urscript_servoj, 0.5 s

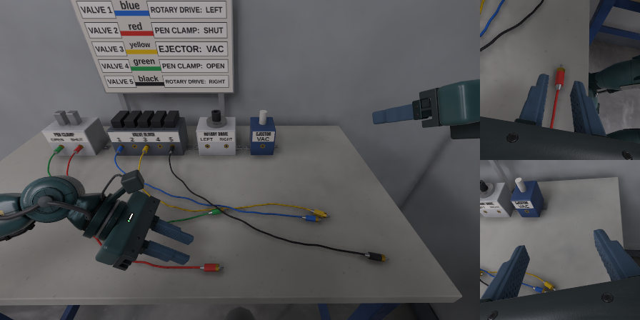R joints 86 82 -58 133 -105 66 40, 453 -271 1117, 79 22 -57, 27 -96 1, 75. L joints 57 69 -69 130 -70 48 -47, 328 101 918, -2 -79 -61, -100 3 -1, 27. Torso joints 343. Base. Head 0 38. Camera 115 0 1284, 79 0 -62, 0 -100 0
servoj([1.4973, 1.4291, -1.0109, 2.3249, -1.8369, 1.1579, 0.6967]) # right
rq_move(81) # right
servoj([0.9922, 1.2071, -1.2067, 2.2707, -1.2259, 0.8338, -0.8222]) # left
rq_move(193) # left
set_torso([0.343])
set_base([0.000, 0.000, 0.0000])
set_head([-0.0001, 0.6646])

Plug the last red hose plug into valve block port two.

servoj([1.4986, 1.4282, -1.0100, 2.3238, -1.8350, 1.1600, 0.6959]) # right
servoj([1.0152, 1.2245, -1.2583, 2.2744, -1.2326, 0.8149, -0.8296]) # left
set_torso([0.342])
